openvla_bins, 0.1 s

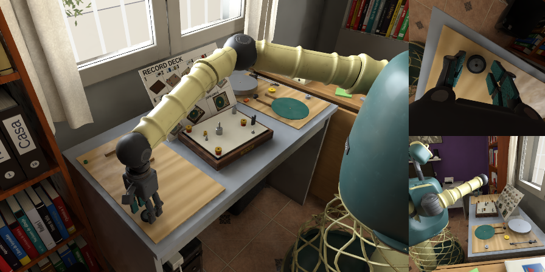R -171 217 858, 1 79 61, -83 -33 44, 56. Base. Camera 734, -1 -79 -61

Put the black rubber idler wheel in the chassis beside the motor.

128 130 129 128 128 128 127 128 128 128
